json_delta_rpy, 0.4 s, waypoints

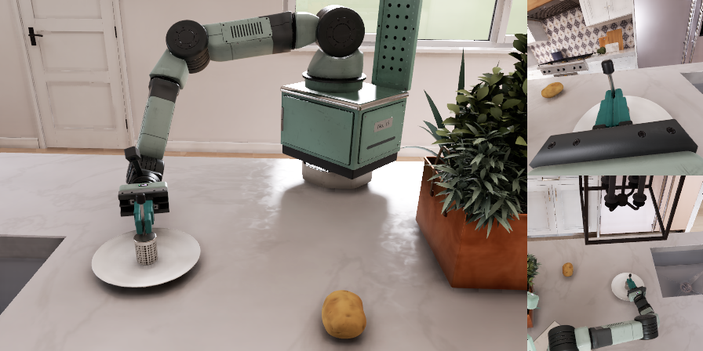R 599 32 83, 50 86 -5, 87 -50 0, 4. Camera 935 723 504, -62 -68 -40, -74 67 1

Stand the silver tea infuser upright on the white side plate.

{"arm": {"position": {"x": -0.6, "y": 0.4, "z": -4.0}, "rotation": {"roll": -0.2, "pitch": 0.3, "yaw": 0.1}, "grip": 0.47}}
